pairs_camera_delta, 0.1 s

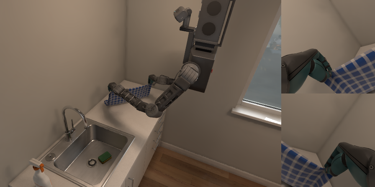R 84 -107 1852, -29 48 83, -40 -85 35, 0, tips 10 37 124, 18 48 125, 4 50 126, -12 47 122. L -253 -26 1689, -30 47 83, 38 86 -35, 0, tips 17 -44 122, 21 -58 125, 5 -53 124, -13 -52 121. Base. Camera 2060, 6 -83 -55

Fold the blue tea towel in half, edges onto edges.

R: position x=+13 y=+43 z=-6 rotation rx=-0.4 ry=-0.8 rz=-0.7 thumb thumb_x=+7 thumb_y=+24 thumb_z=-9 index index_x=+2 index_y=-12 index_z=-4 middle middle_x=+1 middle_y=-8 middle_z=-4 ring ring_x=+0 ring_y=+1 ring_z=+0 | L: position x=+14 y=+43 z=-6 rotation rx=-0.4 ry=+0.3 rz=-0.5 thumb thumb_x=+0 thumb_y=-13 thumb_z=-6 index index_x=-1 index_y=+13 index_z=-5 middle middle_x=-1 middle_y=+2 middle_z=-1
